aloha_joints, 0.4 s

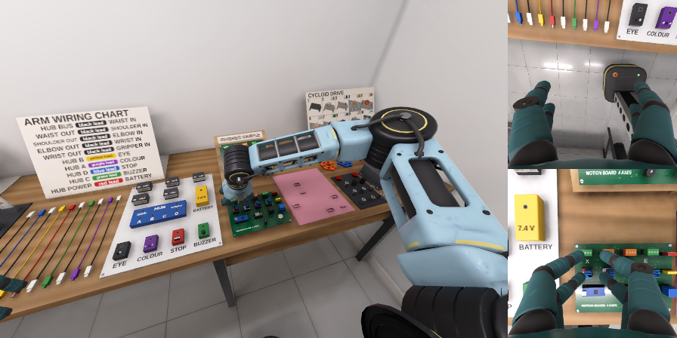R joints 108 35 -112 110 -102 71 -8, 508 -110 867, 37 -3 -93, -8 -100 0, 20, tips 19 -18 131, 19 18 131, -19 18 131, -19 -18 131. L joints 101 90 -75 125 -74 112 -52, 333 360 990, 0 0 -100, 0 -100 0, 112, tips 19 66 131, 19 -66 131, -19 -66 131, -19 66 131. Torso joints 592. Base. Camera 133 -29 1303, 72 -27 -63, -35 -94 0
[1.766, 1.576, -1.301, 2.189, -1.289, 1.947, -0.905, 1.00, 0.019, 0.066, 0.131, 0.019, -0.066, 0.131, -0.019, -0.066, 0.131, -0.019, 0.066, 0.131, 1.892, 0.617, -1.949, 1.927, -1.784, 1.234, -0.134, 0.18, 0.019, -0.018, 0.131, 0.019, 0.018, 0.131, -0.019, 0.018, 0.131, -0.019, -0.018, 0.131, 0.592, 0.000, 0.000, 0.000]

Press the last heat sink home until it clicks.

[1.768, 1.576, -1.299, 2.187, -1.287, 1.949, -0.905, 1.00, 0.019, 0.066, 0.131, 0.019, -0.066, 0.131, -0.019, -0.066, 0.131, -0.019, 0.066, 0.131, 1.858, 0.584, -1.966, 1.912, -1.822, 1.208, -0.098, 0.18, 0.019, -0.018, 0.131, 0.019, 0.018, 0.131, -0.019, 0.018, 0.131, -0.019, -0.019, 0.131, 0.592, 0.000, 0.000, 0.000]
